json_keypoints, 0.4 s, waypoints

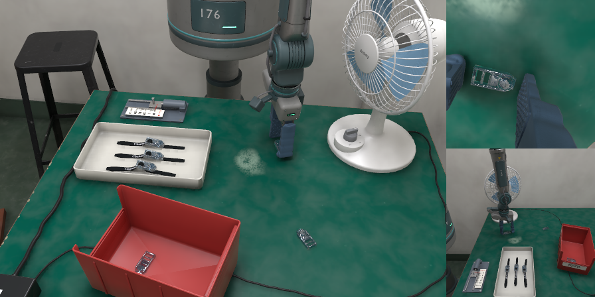R 414 178 770, -11 -3 -99, -94 -31 12, 58. Camera 1236 135 1451, -74 -8 -67, -11 99 0
{"arm": {"points": [427.8, 181.8, 888.9, 451.0, 189.8, 765.2, 377.7, 166.0, 774.2]}}

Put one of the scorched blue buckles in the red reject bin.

{"arm": {"points": [427.9, 182.0, 882.6, 451.7, 190.2, 759.1, 378.2, 166.4, 767.8]}}
